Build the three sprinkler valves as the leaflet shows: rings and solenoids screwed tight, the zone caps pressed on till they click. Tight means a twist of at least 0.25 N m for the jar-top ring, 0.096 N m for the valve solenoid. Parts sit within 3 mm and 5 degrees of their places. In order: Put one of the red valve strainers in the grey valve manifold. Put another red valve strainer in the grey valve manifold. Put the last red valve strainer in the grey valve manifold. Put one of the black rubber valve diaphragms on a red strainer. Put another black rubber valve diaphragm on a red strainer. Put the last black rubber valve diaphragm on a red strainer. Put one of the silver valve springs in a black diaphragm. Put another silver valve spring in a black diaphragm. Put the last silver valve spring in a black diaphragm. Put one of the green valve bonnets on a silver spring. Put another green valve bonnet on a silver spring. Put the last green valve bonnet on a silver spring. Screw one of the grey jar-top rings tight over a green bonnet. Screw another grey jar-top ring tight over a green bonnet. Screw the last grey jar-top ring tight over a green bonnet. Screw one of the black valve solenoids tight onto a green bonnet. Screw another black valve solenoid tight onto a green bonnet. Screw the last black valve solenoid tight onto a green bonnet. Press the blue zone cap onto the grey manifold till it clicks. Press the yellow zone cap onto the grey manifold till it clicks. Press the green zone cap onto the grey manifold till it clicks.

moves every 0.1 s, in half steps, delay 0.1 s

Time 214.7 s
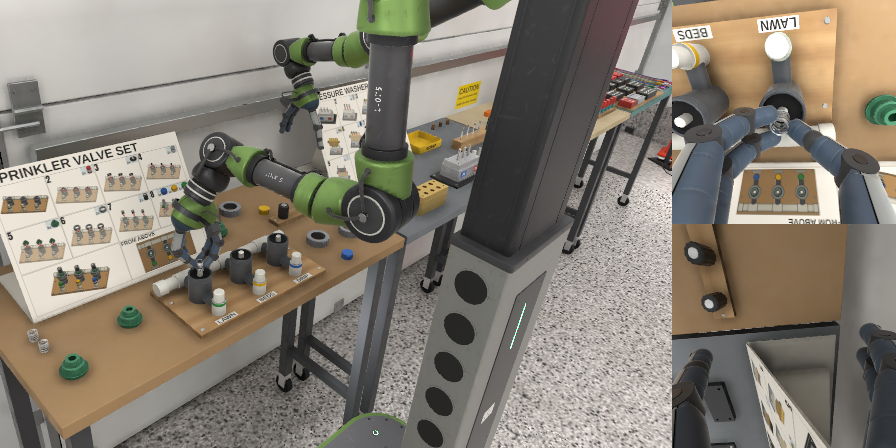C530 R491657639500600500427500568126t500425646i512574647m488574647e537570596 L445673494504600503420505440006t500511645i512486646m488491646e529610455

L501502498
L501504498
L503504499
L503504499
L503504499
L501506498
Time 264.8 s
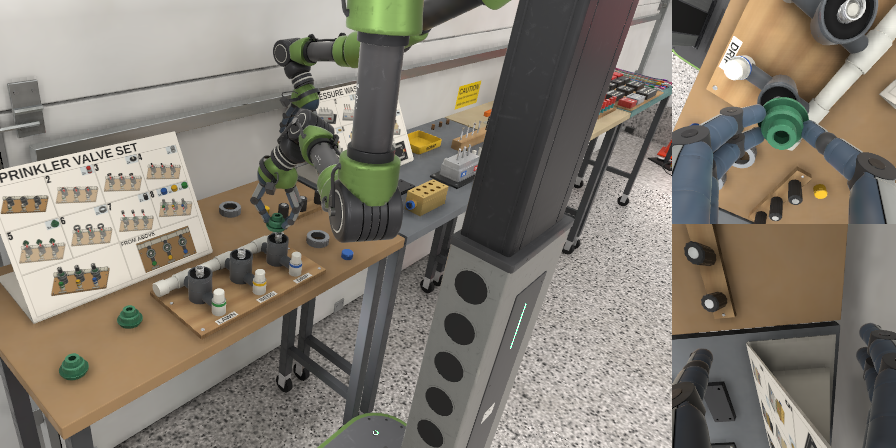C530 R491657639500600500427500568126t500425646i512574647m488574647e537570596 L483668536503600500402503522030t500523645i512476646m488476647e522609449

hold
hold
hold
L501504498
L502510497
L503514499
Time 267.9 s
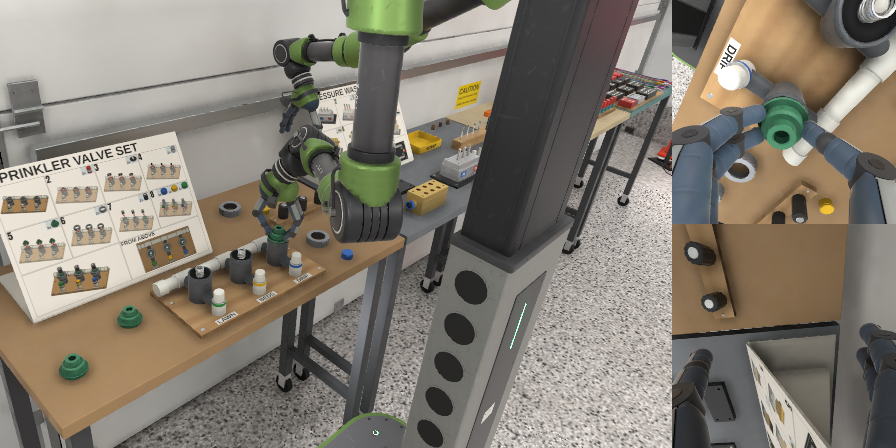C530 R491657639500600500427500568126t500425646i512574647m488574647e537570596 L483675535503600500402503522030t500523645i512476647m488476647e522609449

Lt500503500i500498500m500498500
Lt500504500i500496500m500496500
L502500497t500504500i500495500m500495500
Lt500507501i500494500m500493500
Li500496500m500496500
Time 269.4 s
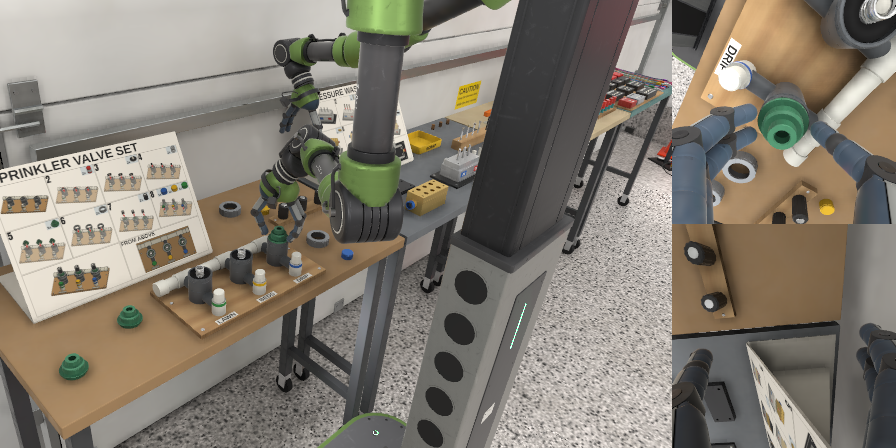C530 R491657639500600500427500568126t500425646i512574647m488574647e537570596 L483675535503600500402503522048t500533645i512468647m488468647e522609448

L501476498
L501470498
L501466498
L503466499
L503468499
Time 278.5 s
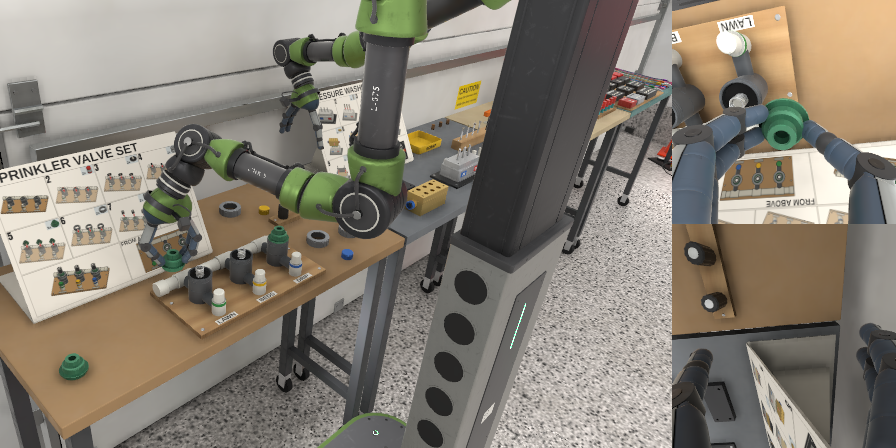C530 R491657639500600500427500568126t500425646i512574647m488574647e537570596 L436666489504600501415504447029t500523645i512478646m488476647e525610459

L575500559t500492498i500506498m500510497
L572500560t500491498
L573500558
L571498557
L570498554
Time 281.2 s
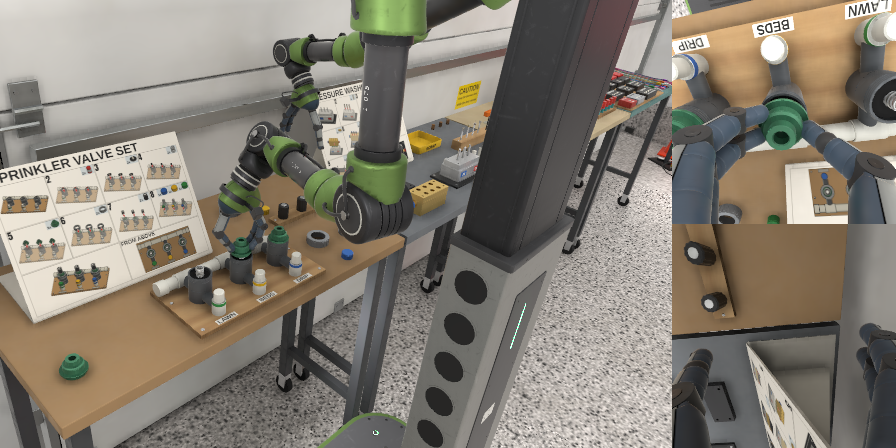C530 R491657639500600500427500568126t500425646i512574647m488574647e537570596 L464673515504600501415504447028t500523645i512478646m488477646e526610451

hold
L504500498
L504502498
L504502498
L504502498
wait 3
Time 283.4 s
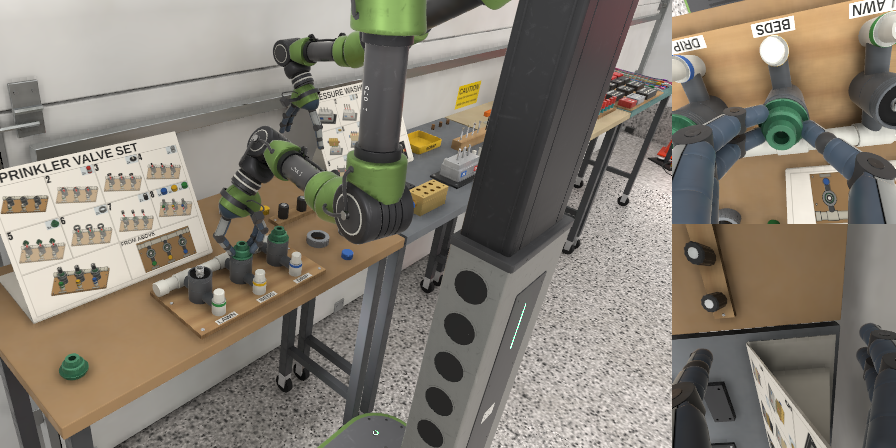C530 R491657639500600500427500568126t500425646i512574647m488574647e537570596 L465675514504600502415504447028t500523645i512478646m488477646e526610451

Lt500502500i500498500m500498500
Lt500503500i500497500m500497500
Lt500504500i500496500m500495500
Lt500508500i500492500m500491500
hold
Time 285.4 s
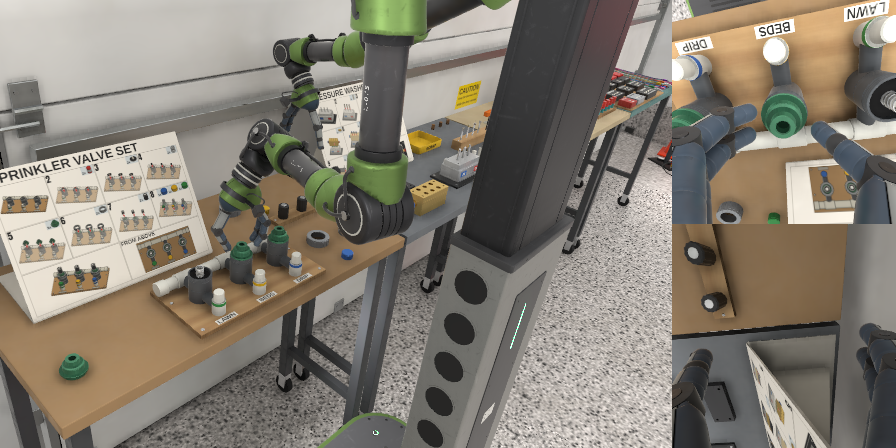C530 R491657639500600500427500568126t500425646i512574647m488574647e537570596 L465671514504600502415504447048t500533645i512468647m488468647e526610451

L501476498
L501482498
hold
L501494498
hold
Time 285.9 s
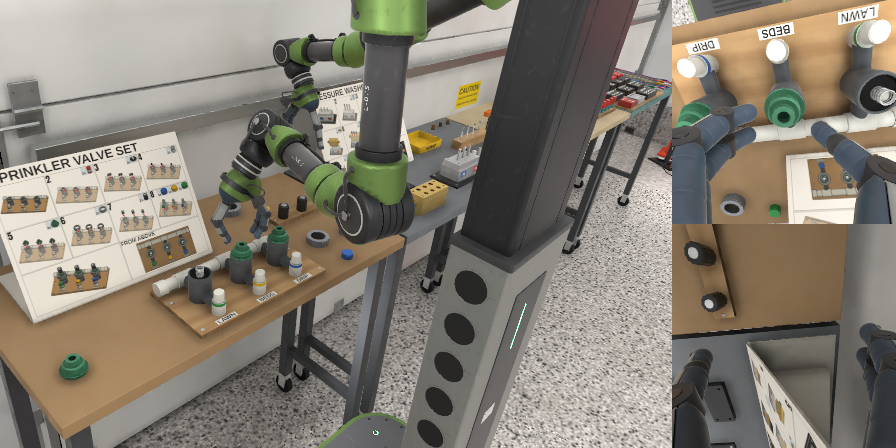C530 R491657639500600500427500568126t500425646i512574647m488574647e537570596 L465666514504600502415504447048t500533645i512468647m488468647e526610451

hold
hold
L494498490
L485498478
L471498462501500503500
L460500449
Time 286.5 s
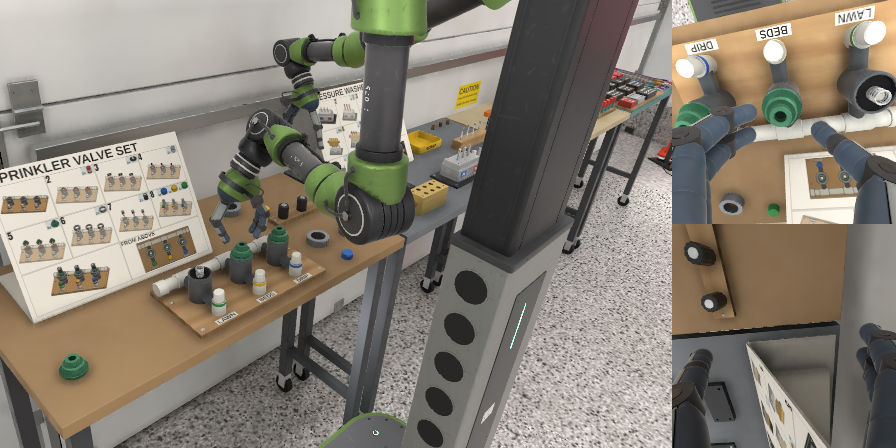C530 R491657639500600500427500568126t500425646i512574647m488574647e537570596 L464666513504600502415504447048t500533645i512468647m488468647e526609451

L447502435
L440502424
L431506414
L430508409
L428512405
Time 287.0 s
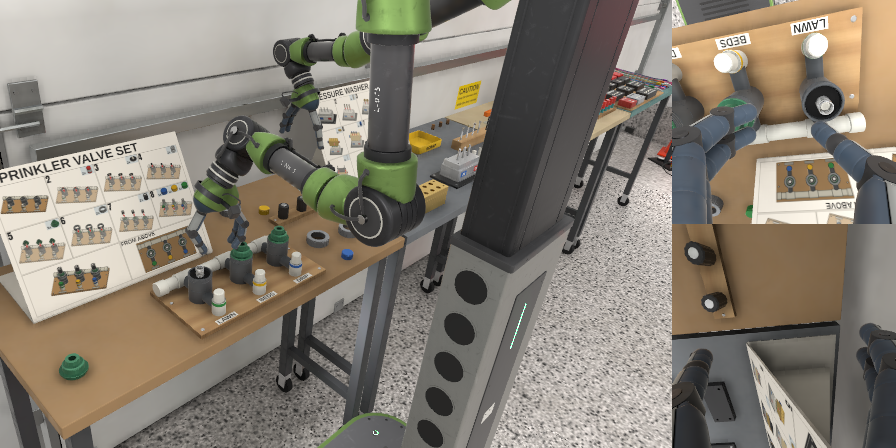C530 R491657639500600500427500568126t500425646i512574647m488574647e537570596 L453666501504600502415504447048t500533645i512468647m488468647e531609451

L425514406
L425516406
L425516406
L425516406
L423516405
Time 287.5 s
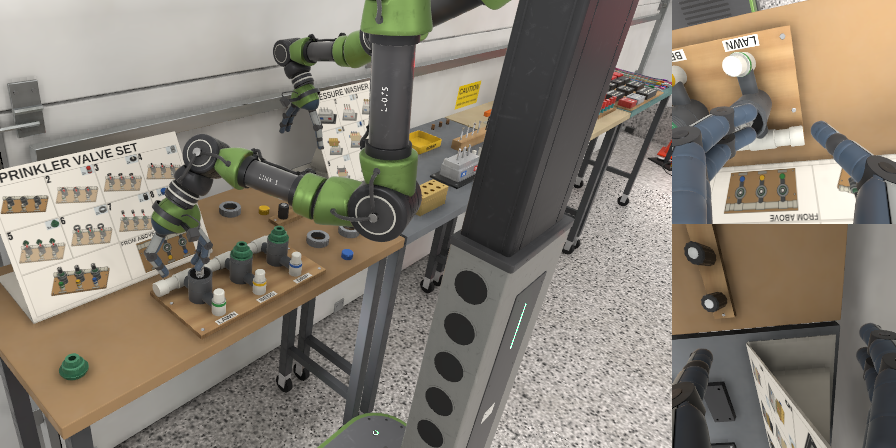C530 R491657639500600500427500568126t500425646i512574647m488574647e537570596 L438669482504600502415504447048t500533645i512468647m488468647e531610457

L422516407
L424518408
L426516409
L426516409
L427516410
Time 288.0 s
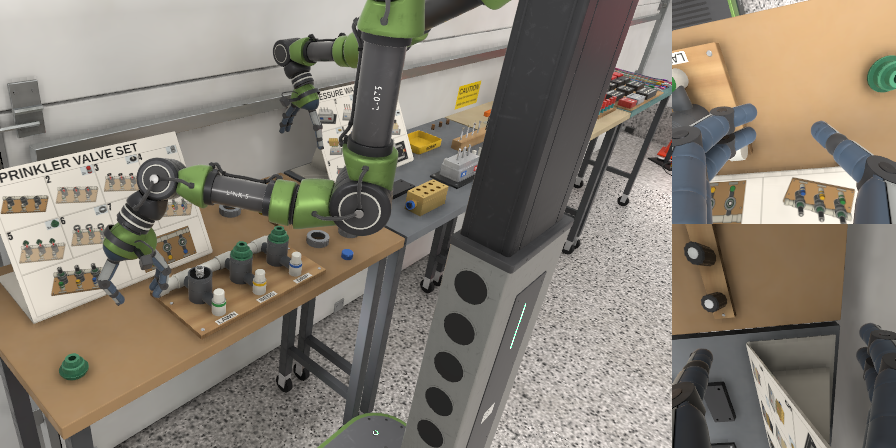C530 R491657639500600500427500568126t500425646i512574647m488574647e537570596 L422673463504600502415504447048t500533645i512468647m488468647e521610462

L432518413
L439524421
L445530431
L455534442
L463534451
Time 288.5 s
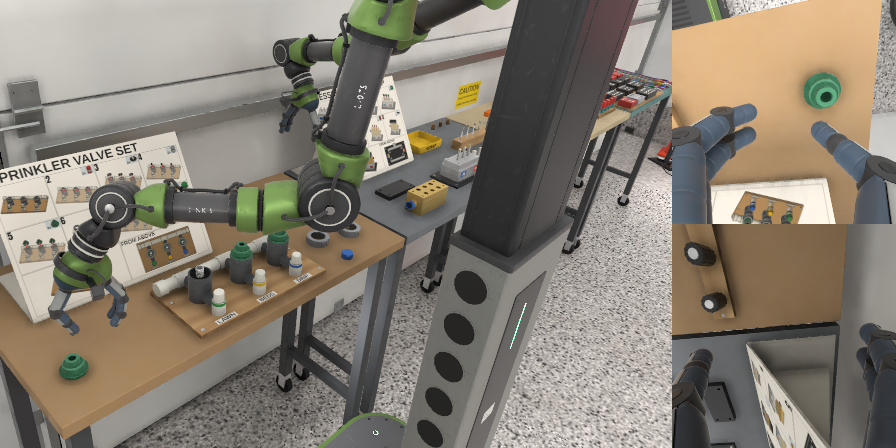C530 R491657639500600500427500568126t500425646i512574647m488574647e537570596 L408678446504600502415504447048t500533645i512468647m488468647e506610461

L473532459
L479528467
L487518479
hold
hold
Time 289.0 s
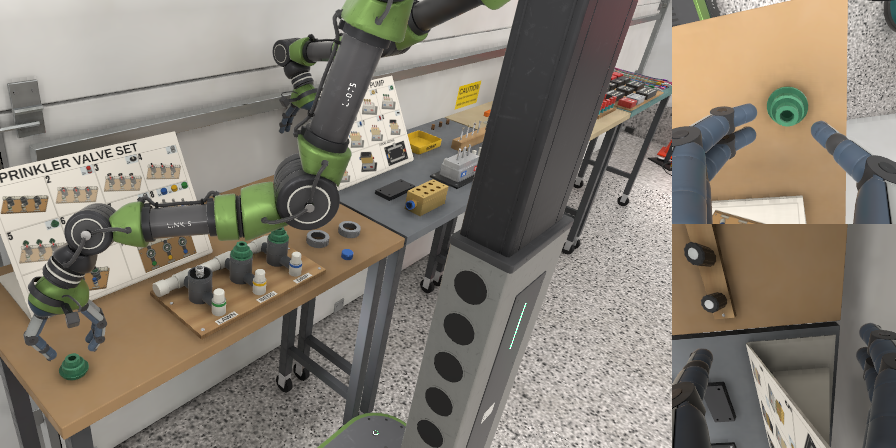C530 R491657639500600500427500568126t500425646i512574647m488574647e537570596 L401685438503600502415504447048t500533645i512468647m488468647e498608459

hold
hold
L504506498
L504516498
L504526498
L504530498
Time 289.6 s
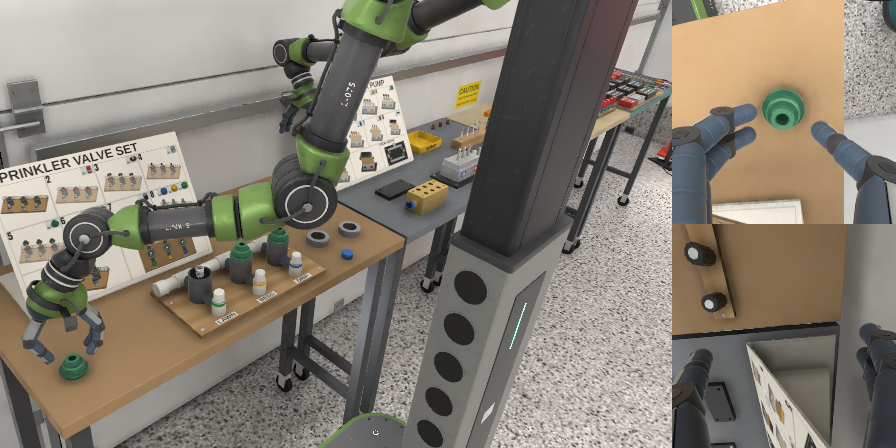C530 R491657639500600500427500568126t500425646i512574647m488574647e537570596 L401686438503600502415503447048t500533645i512468647m488468647e497608459

L501528498
L501524498
L503520499
L504514500
L504508500
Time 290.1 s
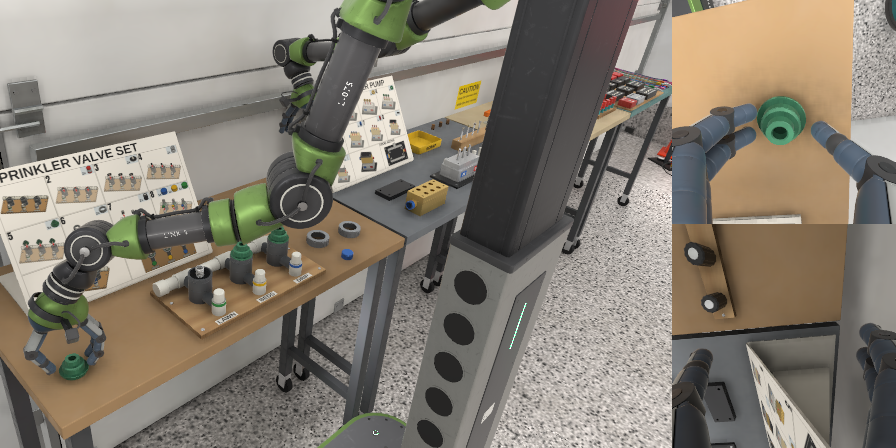C530 R491657639500600500427500568126t500425646i512574647m488574647e537570596 L401692437503600502415504447048t500533645i512468647m488468647e495607458

hold
hold
hold
Lt500496500i500504500m500504500
Lt500488500i500512500m500512500
Lt500488500i500512500m500512500
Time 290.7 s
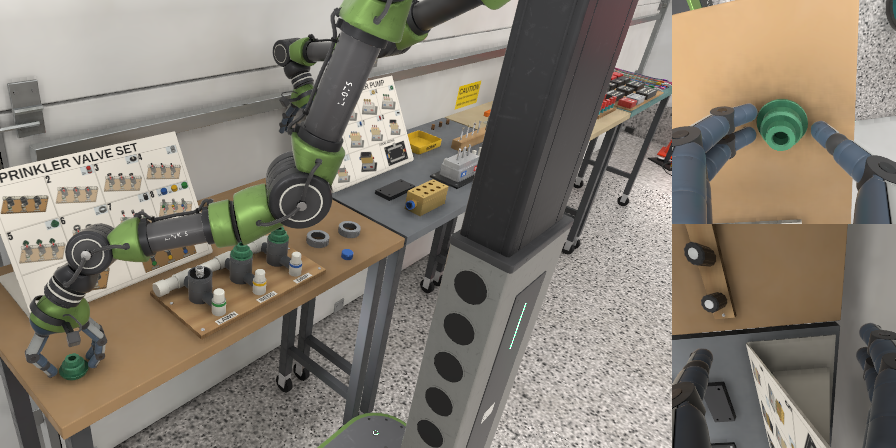C530 R491657639500600500427500568126t500425646i512574647m488574647e537570596 L401693437503600502415503447047t500533645i512469647m488468647e495607458

Lt500488500i500512500m500512500
Lt500499499i500501499m500501499
Lt500495498i500504498m500504498
Lt500491496i500507497m500507497
Lt500490496i500508497m500508497
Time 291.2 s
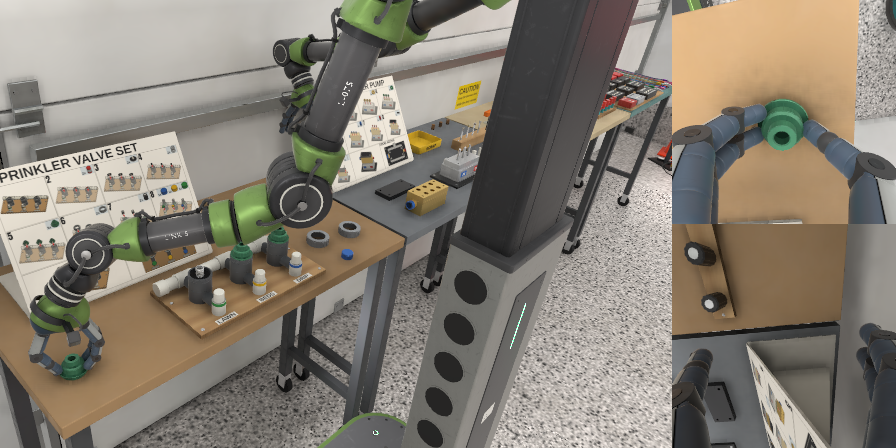C530 R491657639500600500427500568126t500425646i512574647m488574647e537570596 L401693437503600502415503447032t500524645i512476647m488475647e495607458

hold
hold
hold
L502486501t500491498
L503472502
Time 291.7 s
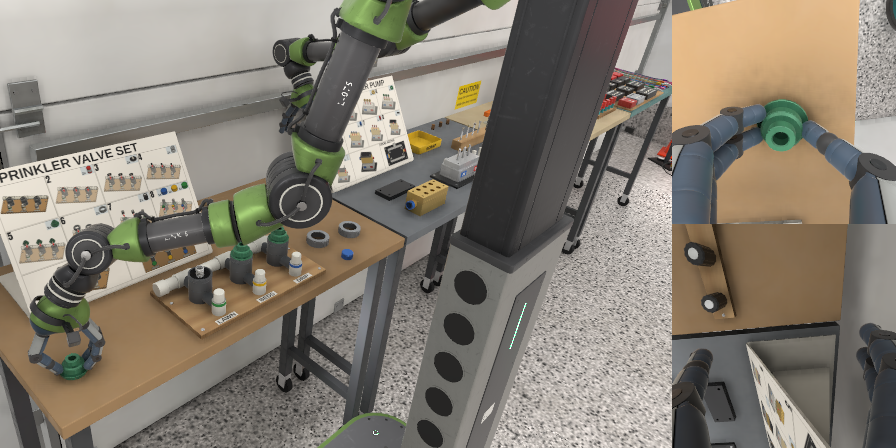C530 R491657639500600500427500568126t500425646i512574647m488574647e537570596 L401693437503600502415504447031t500523644i512476647m488475647e495607458

L507454504
L511442509
L523442525
L537452544
L545462558
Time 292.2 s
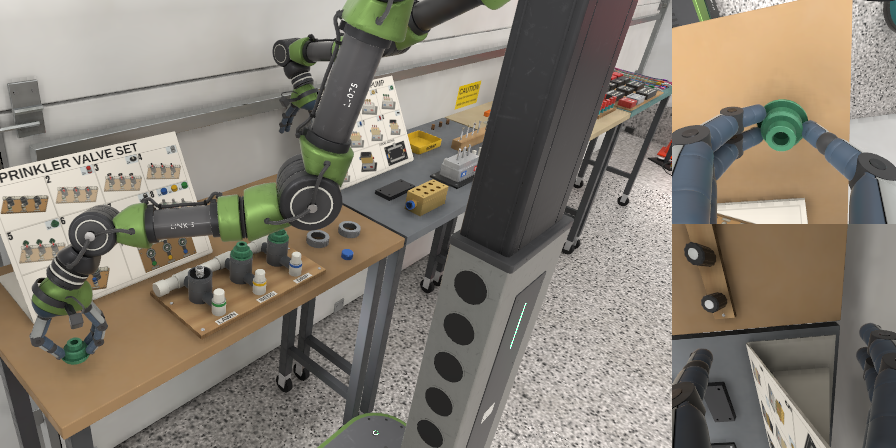C530 R491657639500600500427500568126t500425646i512574647m488574647e537570596 L403684440503600502415503447031t500523645i512476647m488475647e500609459

L551468564
L553472565
L554472566
L556474567
L559472566
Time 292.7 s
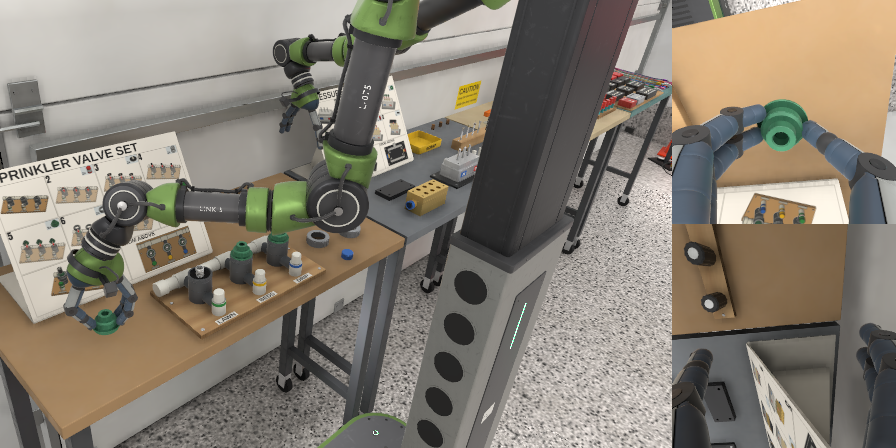C530 R491657639500600500427500568126t500425646i512574647m488574647e537570596 L413678453503600501415503447031t500523645i512476647m488475647e512610462

L560472569
L559472571
L558470572
L556470571
L556470571
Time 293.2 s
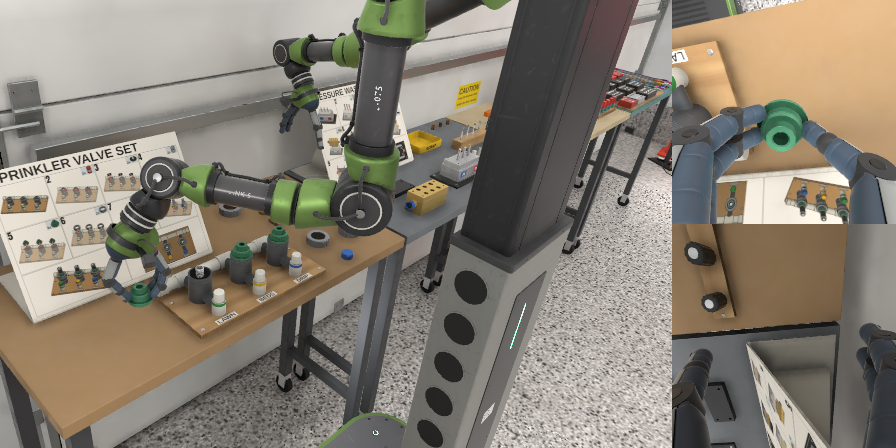C530 R491657639500600500427500568126t500425646i512574647m488574647e537570596 L425672467502600501415503447031t500523645i512476647m488475647e523610461

L555474569
L556476567
L556480567
L558486568
L556492567
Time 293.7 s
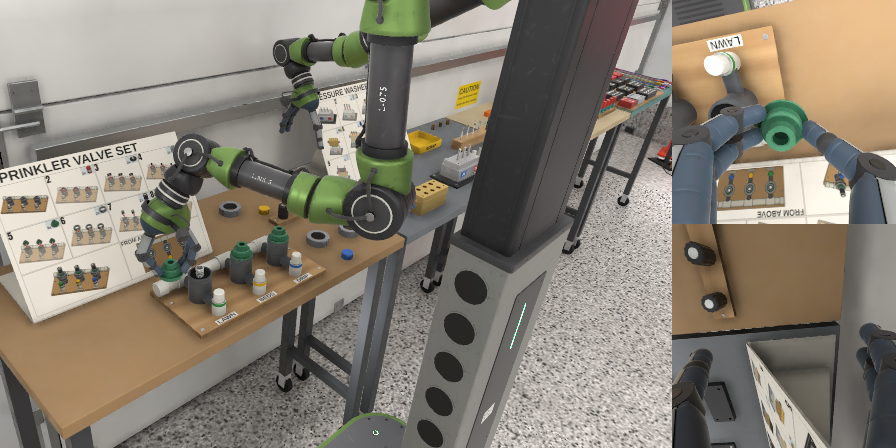C530 R491657639500600500427500568126t500425646i512574647m488574647e537570596 L437667483502600501415503447031t500523645i512476647m488475647e530610457

L550496561
L544502553
L535514539
L524526526
L515530513
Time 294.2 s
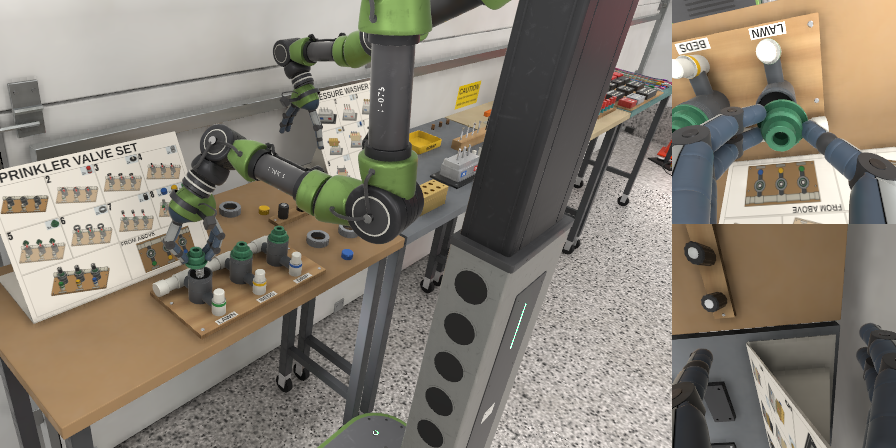C530 R491657639500600500427500568126t500425646i512574647m488574647e537570596 L445668493503600501415503447031t500523645i512476647m488475647e531609454

L509526505
L504516500
hold
hold
L503500499502500501500
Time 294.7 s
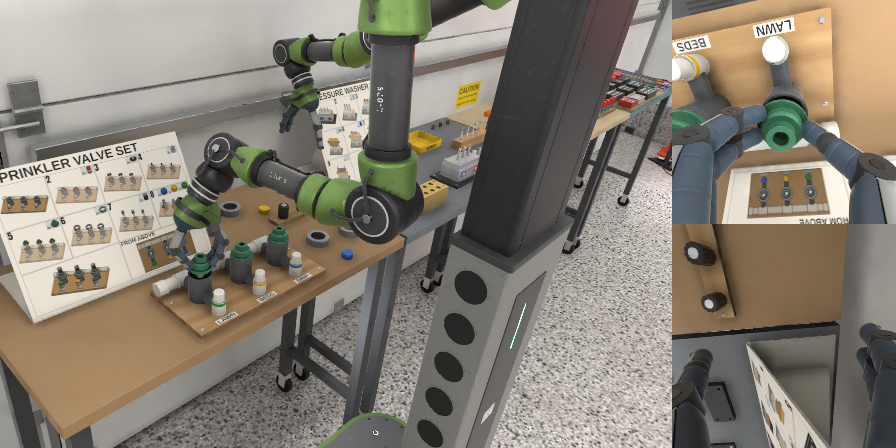C530 R491657639500600500427500568126t500425646i512574647m488574647e537570596 L446672494503600502415503447031t500523645i512476647m488475647e531609454

hold
hold
hold
L499500497
L499502497
L499504497
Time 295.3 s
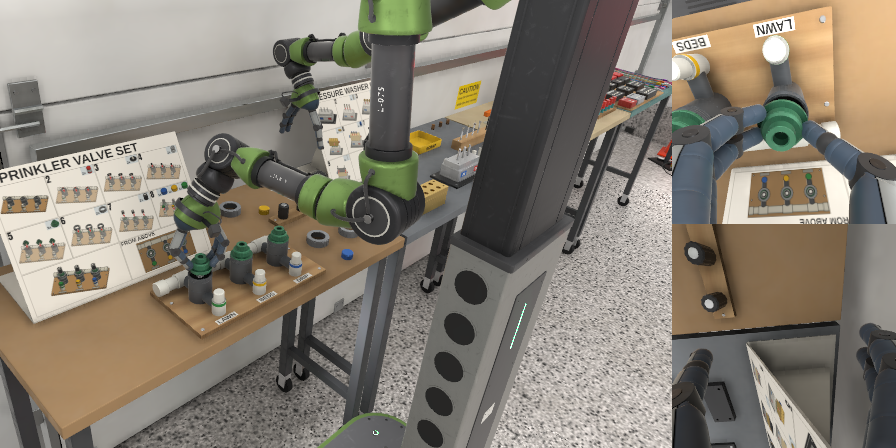C530 R491657639500600500427500568126t500425646i512574647m488574647e537570596 L446673494503600502415503447031t500523645i512476647m488475647e531609453

L500504496
L500504496
hold
L501502498
hold
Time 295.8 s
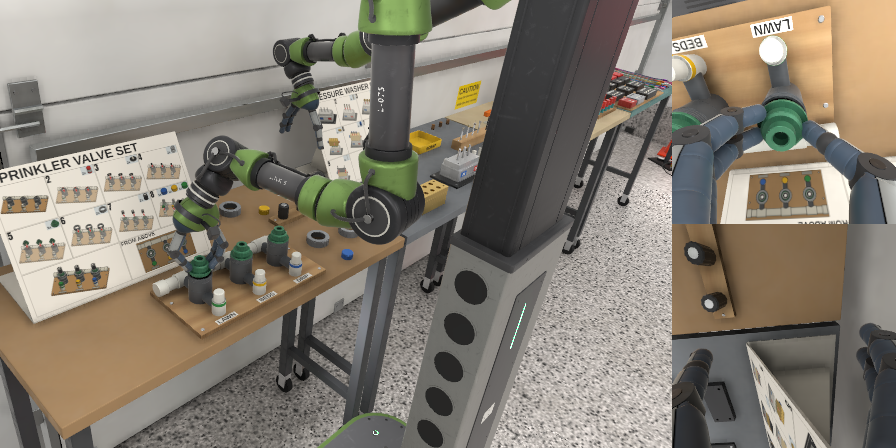C530 R491657639500600500427500568126t500425646i512574647m488574647e537570596 L446674494503600502415503447031t500523645i512476647m488475647e531609454

hold
hold
L503500499
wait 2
L504502498
hold
L504504498
L503504499
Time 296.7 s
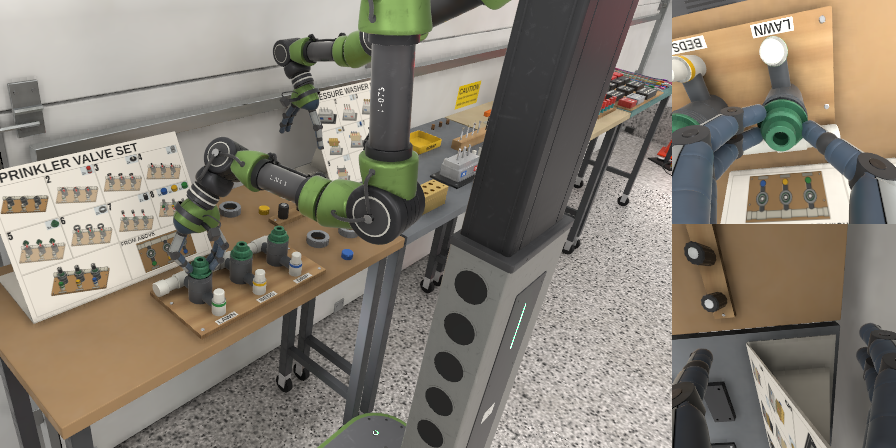C530 R491657639500600500427500568126t500425646i512574647m488574647e537570596 L446674494503600502415503447031t500523645i512476646m488475647e531609453

hold
L500502500
L500502500
hold
hold
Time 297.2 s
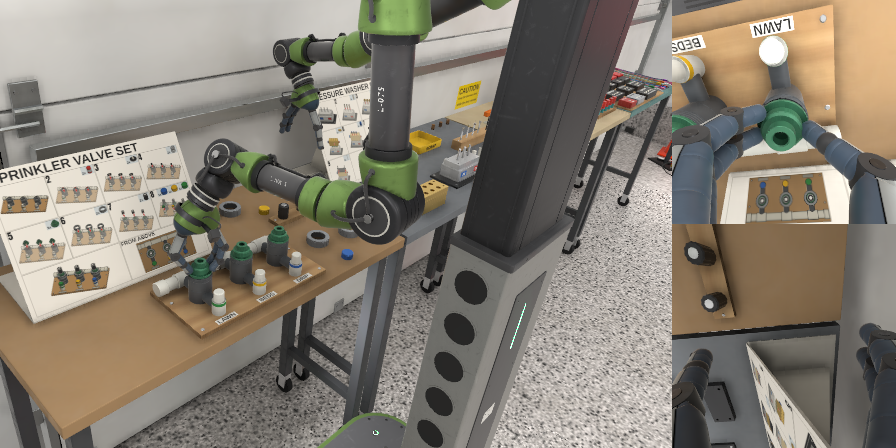C530 R491657639500600500427500568126t500425646i512574647m488574647e537570596 L446675494503600502415503447031t500523645i512476646m488475647e531609453

hold
L501500498
L503502499
L501502498
L501502498
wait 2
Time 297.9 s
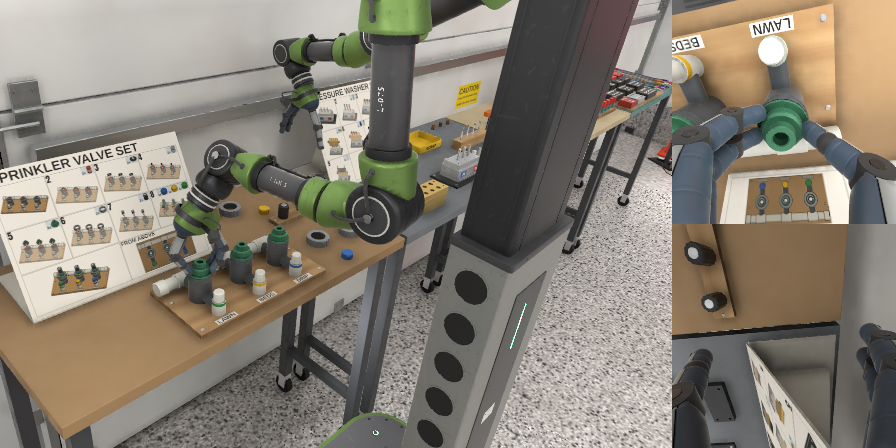C530 R491657639500600500427500568126t500425646i512574647m488574647e537570596 L446676494503600502415503447031t500523645i512476646m488475647e531609454

Lt500493498i500506498m500507498
Lt500500499i500501499m500502499
Lt500507501i500494500m500496500
Lt500510501i500492500m500493500
Lt500510501
Lt500505500
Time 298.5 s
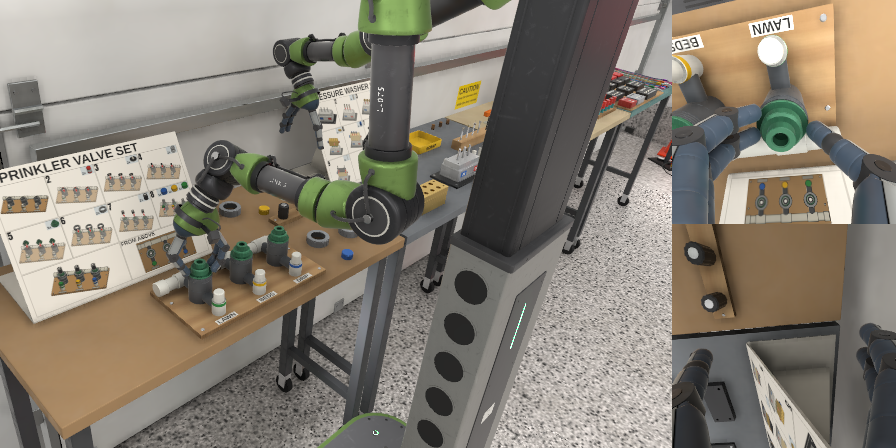C530 R491657639500600500427500568126t500425646i512574647m488574647e537570596 L446676494503600502415503447043t500531645i512470646m488470647e531609454

Lt500501500
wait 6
L501494498
L501488498
L502480501
L502474501
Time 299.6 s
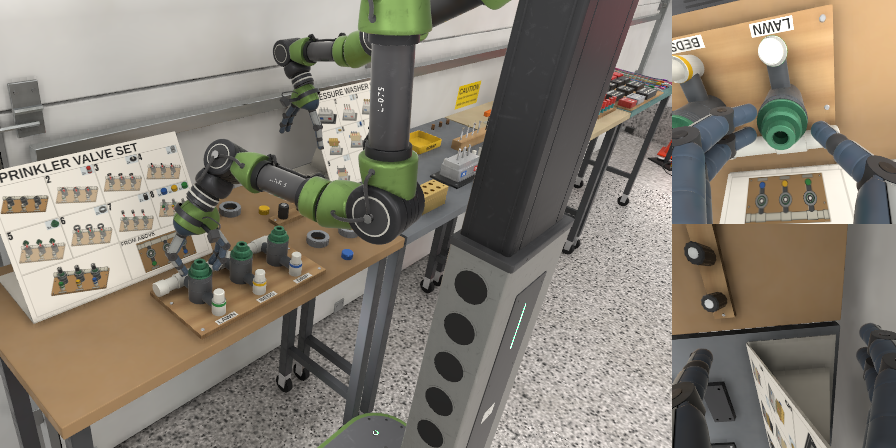C530 R491657639500600500427500568126t500425646i512574647m488574647e537570596 L446675494503600502415503447048t500533645i512468646m488468647e531609454

L502468501
L503466499
L501468498
L501472498
L502476497
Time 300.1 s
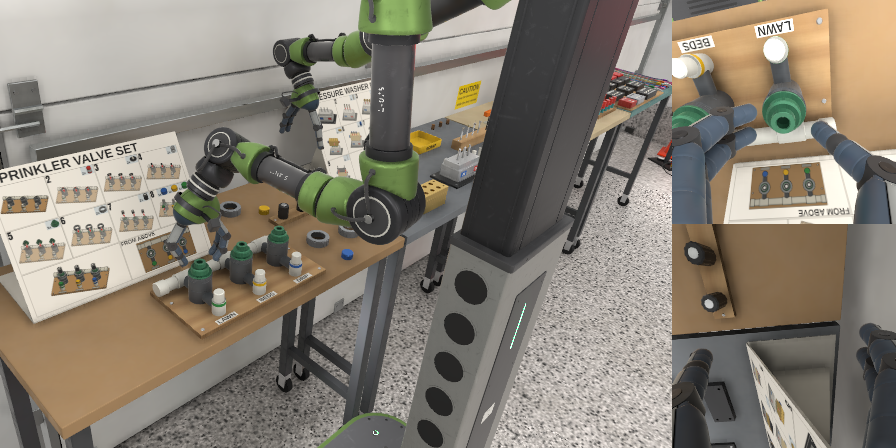C530 R491657639500600500427500568126t500425646i512574647m488574647e537570596 L446669494502600502415503447048t500533645i512468646m488468647e531609453

L502482497
hold
hold
hold
hold
R504500498502500501500 L510498510500502500500t500509500i500491500m500491500
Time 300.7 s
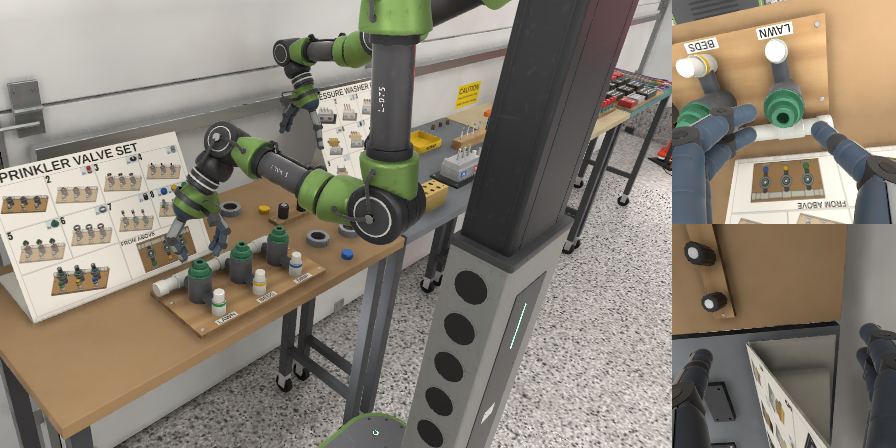C530 R491657639500600500427500568126t500425646i512574647m488574647e537570596 L446666494503600502415503447048t500533645i512468646m488468647e532609453

R504502498 L519496520t500514500i500486500m500486500
R502506497504500505500 L530496531499504502500
R502510497506500506500 L540496539499506502500
R502514497507500508500 L546496545499506502500i500497500
R504516498508500509500 L550496549499506502500
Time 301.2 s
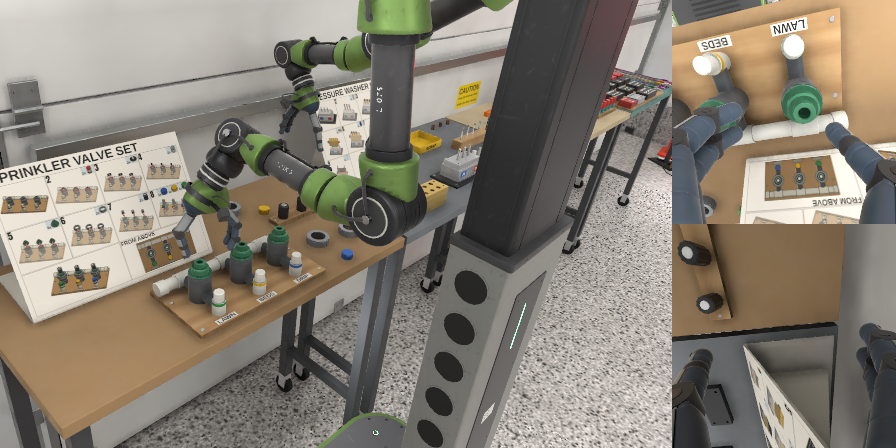C530 R491658639498600502427497568126t500425646i512574647m488574647e539573594 L451666499502600502414502449075t500547645i512455646m488455647e531609452

R504518498509500512500 L549494551497506501500
R506520494513500514500 L548494553497508501500
R508518493514500515500 L548494553499508502500
R513514489516500516500 L548494553499506502500
R517510487516500516500 L548494553499506502500
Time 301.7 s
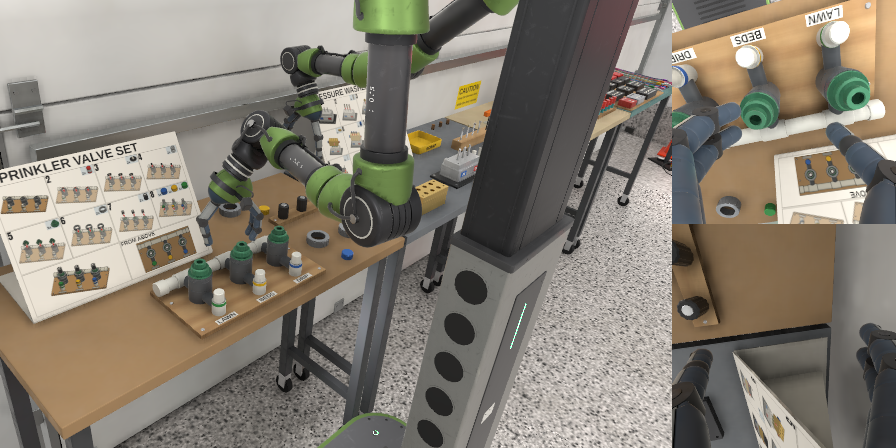C530 R491662639489599510427485567126t500425646i512574647m488574647e545583588 L460665510500600500412500453076t500547645i512454646m488454647e529609449

R520506481517500519500 L545496554500506500500
R523500476517500519500 L545498554
R527494474517500519500 L546498552501504498500
R531488470519500520500 L548500553501504498500
R535482467519500520500 L548500553501504498500
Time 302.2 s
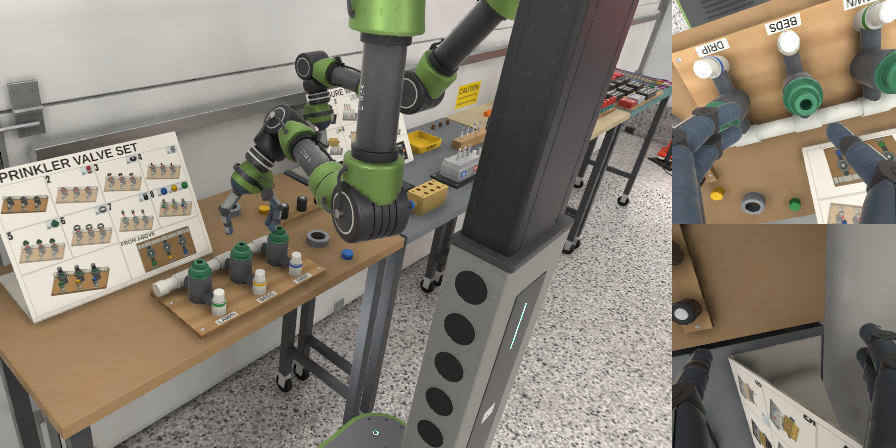C530 R495663635477595521430469564126t500425646i512574647m488574647e557596577 L470664521500600499410499456076t500547645i512454646m488454647e524610451

R542474464519502520500 L549502551501504498500
R549466463519502520500 L547502550500506500500
R559458469519504520500 L546502552
R570454478518508517500 L546502552500504500500
R584448491518514517500 L548502553501504498500
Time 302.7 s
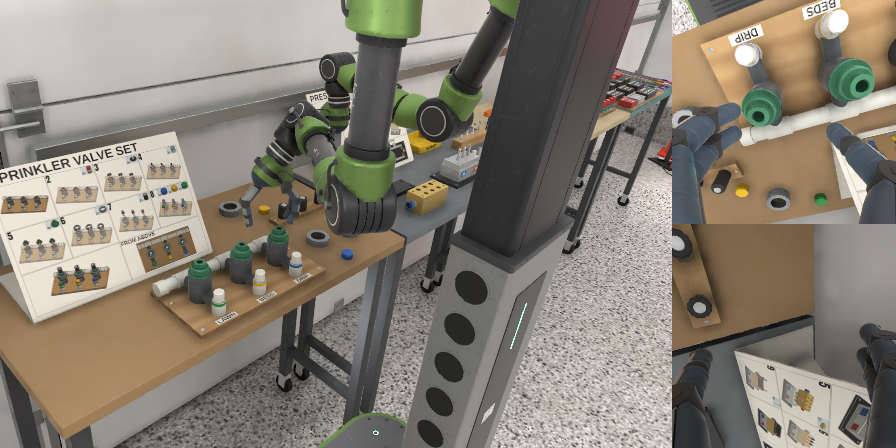C530 R505655629463586535438449560126t500425646i512574647m488574647e576607560 L480665533499600499409499459076t500547645i512454646m488454647e520610458

R597446500518518517500 L549502551501504498500
R611444508517522514500 L549500551501506498500
R621444514515526513500 L549500551
R625444519515530511500 L547502550500504500500
R628446523515532511500 L547506550500504500500
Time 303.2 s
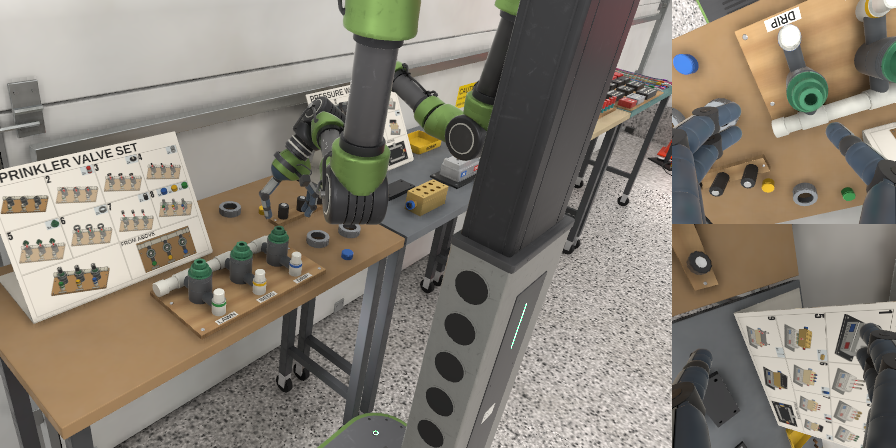C530 R525645631461578549452438561126t500425646i512574647m488574647e589610549 L489665543500600499407500462076t500547645i512454646m488454647e518610464

R628450525514534508500 L547512547
R629458528513536505500 L545520546
R626466529510536503500 L542528543
R623476531506536501500 L540534544
R616484532504536500500 L538538543
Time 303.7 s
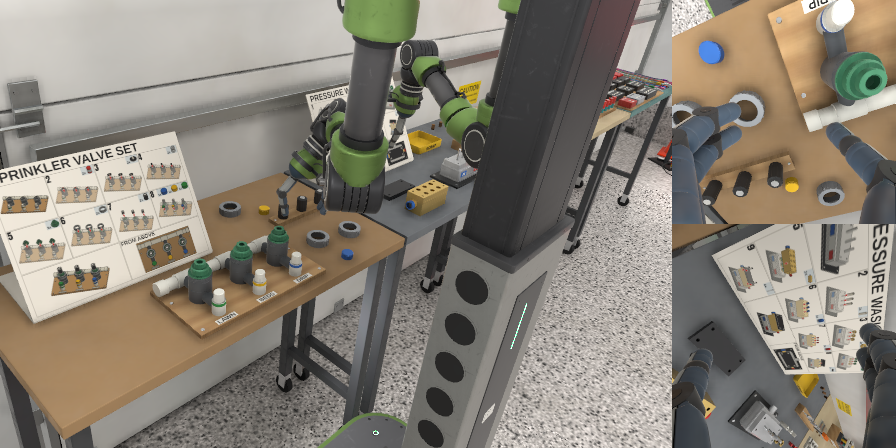C530 R551636637470572563471430565126t500425646i512574647m488574647e596610539 L498669553500600499407499463076t500547645i512454646m488454647e518610473

R608492530503534499500 L536540542
R598494526503532499500 L536542542
R591496522501528498500 L535542539
R582496515501524498500 L531544534
R571498509500522500500 L526544527
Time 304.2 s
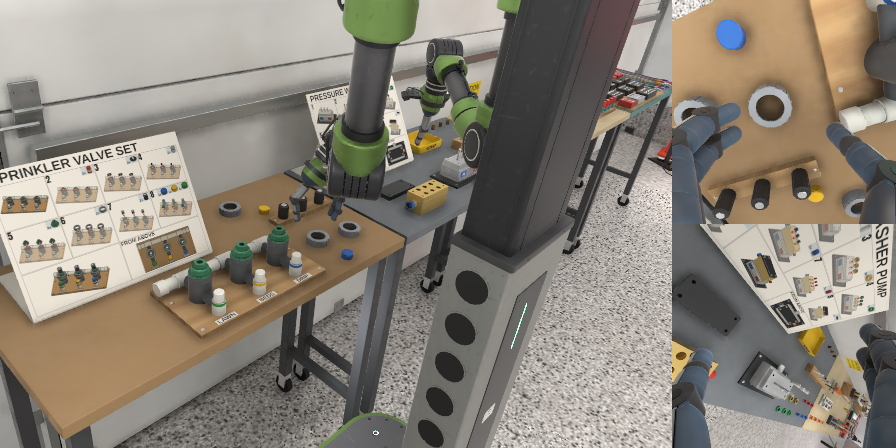C530 R573635643485571569486429569126t500425646i512574647m488574647e595610537 L505678562500600499407499463076t500547645i512454646m488454647e519608483

R554498503500516500500 L516542516
R537500500500512500500 L509534508
R522500499 L503522502
hold
L501504498
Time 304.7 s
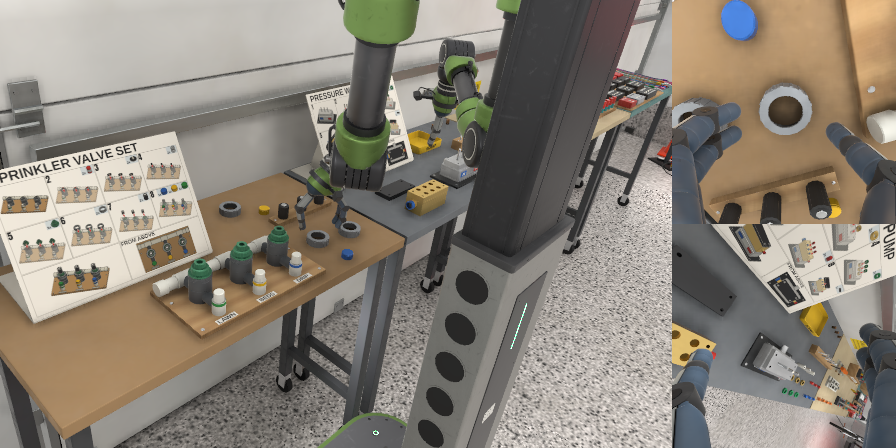C530 R582635644491571570492430571126t500425646i512574647m488574647e594610536 L508685565500600499407499463076t500547645i512454646m488454647e520607489

hold
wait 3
R500496496
L499500495
R500496493
hold
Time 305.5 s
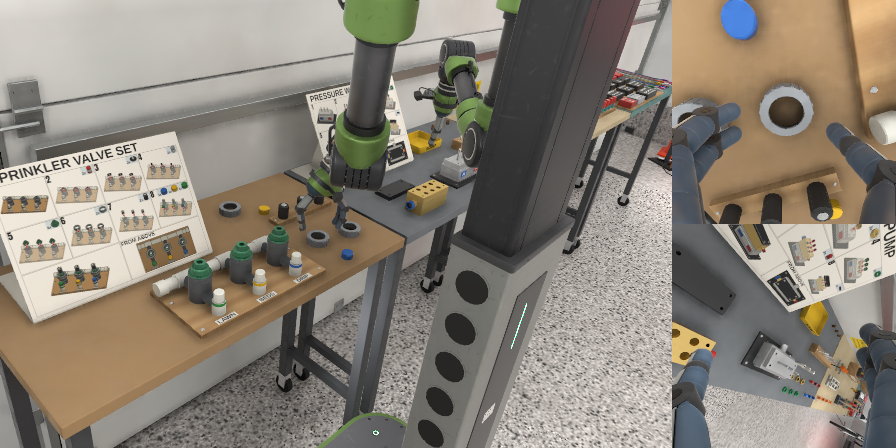C530 R582635644492571570492429571126t500425646i512574647m488574647e594610536 L508686565500600499407500463076t500547645i512454646m488454647e520607489

L499498497
hold
hold
L499508497
L498518496
L496528495
